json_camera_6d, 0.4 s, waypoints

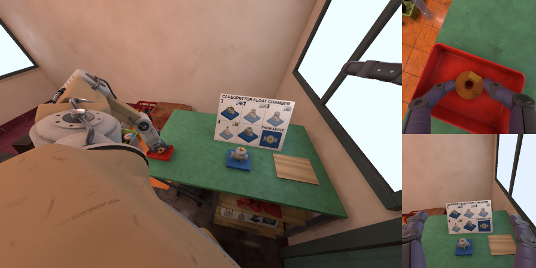R 272 -66 171, 15 -48 86, 97 25 -3, 126, tips 0 -74 146, 0 74 147. L -244 101 813, -7 40 91, 98 -13 13, 37, tips 0 28 145, 0 -26 146. Base. Head 49 45. Camera 667, 0 -71 -70
{"right": {"position": [0.272, -0.066, 0.171], "rotation": [0.204, -0.841, -0.502, 0.967, 0.252, -0.029], "gripper": 0.126, "thumb": [0.000, -0.074, 0.146], "index": [0.000, 0.074, 0.147]}, "left": {"position": [-0.244, 0.101, 0.813], "rotation": [-0.168, -0.907, 0.386, 0.983, -0.126, 0.130], "gripper": 0.037, "thumb": [0.000, 0.028, 0.145], "index": [0.000, -0.026, 0.146]}, "base": [0.000, 0.000, 0.000], "head": [0.852, 0.779]}

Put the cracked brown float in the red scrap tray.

{"right": {"position": [0.272, -0.066, 0.170], "rotation": [0.204, -0.840, -0.503, 0.967, 0.252, -0.029], "gripper": 0.126, "thumb": [0.000, -0.074, 0.146], "index": [0.000, 0.074, 0.147]}, "left": {"position": [-0.244, 0.103, 0.815], "rotation": [-0.168, -0.907, 0.385, 0.984, -0.127, 0.128], "gripper": 0.039, "thumb": [0.000, 0.030, 0.145], "index": [0.000, -0.028, 0.146]}, "base": [0.000, 0.000, 0.000], "head": [0.850, 0.778]}
